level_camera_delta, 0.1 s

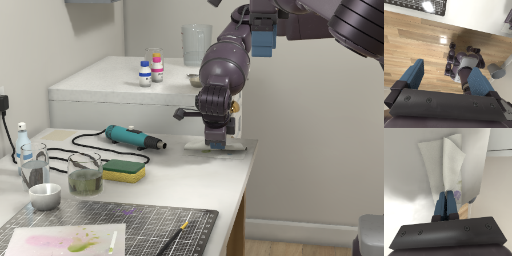R 67 519 1630, 7 82 57, 11 -58 81, 3. L 144 204 1277, 0 100 0, 20 0 98, 94. Camera 556, 0 28 96, 100 0 0

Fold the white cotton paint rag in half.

R500511497500500500501 L500500500
